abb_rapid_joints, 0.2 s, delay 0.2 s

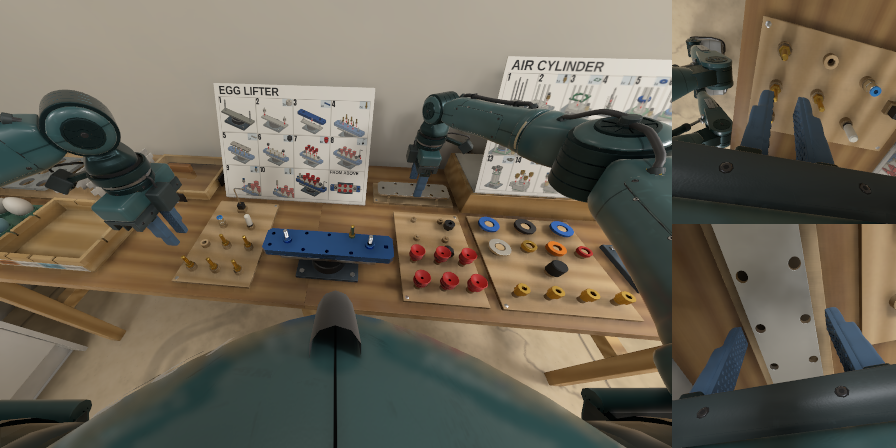R joints 90 22 -105 45 100 -80 -62, 625 -233 42, 0 0 -100, -100 10 0, 72. L joints 84 72 -78 121 92 -97 -45, 375 304 123, 0 0 -100, 100 -8 0, 20. Torso joints 316. Base. Head 0 49. Camera 107 0 453, 66 0 -75, 0 -100 0
T_ROB_R: MoveAbsJ [90.2,22.1,-104.6,45.4,100.4,-79.9,-61.9], vmax, fine, tool0;
T_ROB_R: g_MoveTo 72.0;
T_ROB_L: MoveAbsJ [84.1,71.6,-77.8,121.1,91.9,-96.7,-45.2], vmax, fine, tool0;
T_ROB_L: g_MoveTo 19.7;
Set_torso [316.3];
Set_base [0.0,0.0,0.0];
Set_head [-0.1,48.7];

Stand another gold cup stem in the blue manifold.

T_ROB_R: MoveAbsJ [89.9,22.0,-104.7,45.3,100.3,-79.6,-61.9], vmax, fine, tool0;
T_ROB_L: MoveAbsJ [78.3,75.5,-81.9,120.4,85.9,-88.8,-50.4], vmax, fine, tool0;
Set_torso [319.2];
